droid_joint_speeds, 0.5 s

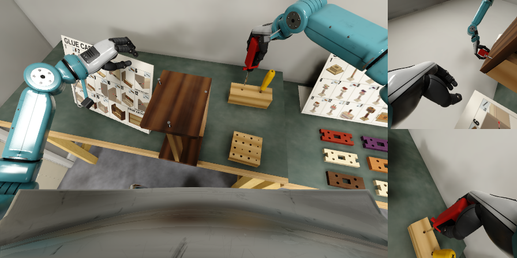R joints 73 36 -74 71 62 -54 20, 627 -222 1055, -1 0 -100, 96 29 -1, 36, tips 16 19 124, 20 69 125, 4 69 126. L joints 16 31 -5 103 89 -42 -64, 534 196 1120, 63 -42 -65, -32 62 -72, 21, tips 15 -29 124, 21 -64 126, 4 -65 125. Torso joints 442. Base. Head 0 62. Camera 95 0 1479, 47 0 -88, 0 -100 0

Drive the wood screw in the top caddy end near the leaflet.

[0.04, 0.04, 0.03, 0.06, 0.06, -0.06, -0.06, 0.79, 0.000, 0.000, 0.000, 0.000, 0.000, 0.000, 0.000, 0.000, 0.000, 0.00, 0.00, 0.00, 0.00, 0.00, 0.00, 0.00, 0.78, 0.000, 0.000, 0.000, 0.000, 0.000, 0.000, 0.000, 0.000, 0.000, 0.000, 0.000, 0.000, 0.000, 0.00, 0.00]
